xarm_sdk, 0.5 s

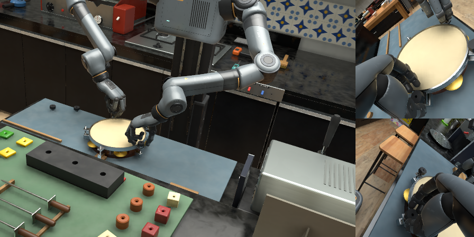R 365 -182 83, -2 -1 -100, 17 98 -1, 18, tips 17 29 123, 25 64 125, 6 63 124, -13 40 59. L 513 -3 81, -1 1 -100, -12 99 2, 31, tips 17 -23 124, 26 -71 124, 6 -70 124, -13 -40 66. Base. Camera 1590 374 815, -85 -20 -48, -30 94 14
right.set_servo_cartesian([365.1, -182.0, 82.9, -179.2, -1.1, 170.0])
right.set_gripper_position(162)
right.move_thumb(16.8, 28.7, 123.2)
right.move_index(25.0, 63.9, 124.6)
right.move_middle(5.6, 63.1, 123.7)
right.move_ring(-13.3, 40.2, 59.1)
left.set_servo_cartesian([512.8, -2.6, 80.9, 179.1, -0.4, -172.9])
left.set_gripper_position(275)
left.move_thumb(16.7, -23.0, 123.6)
left.move_index(25.7, -70.9, 124.5)
left.move_middle(5.6, -70.3, 124.5)
left.move_ring(-13.1, -40.0, 66.2)
base.move(0.0, 0.0, 0.0)

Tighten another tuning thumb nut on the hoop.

right.set_servo_cartesian([365.6, -178.1, 83.2, -179.8, -0.6, 134.5])
right.set_gripper_position(33)
right.move_thumb(17.6, 38.4, 120.7)
right.move_index(25.0, 59.3, 123.4)
right.move_middle(5.6, 60.9, 122.7)
right.move_ring(-13.3, 41.5, 56.8)
left.set_servo_cartesian([513.8, -4.2, 80.5, 179.7, 0.3, -137.0])
left.move_thumb(16.6, -23.2, 123.6)
left.move_index(25.5, -70.8, 124.5)
left.move_middle(5.6, -70.3, 124.4)
left.move_ring(-13.3, -40.1, 65.8)
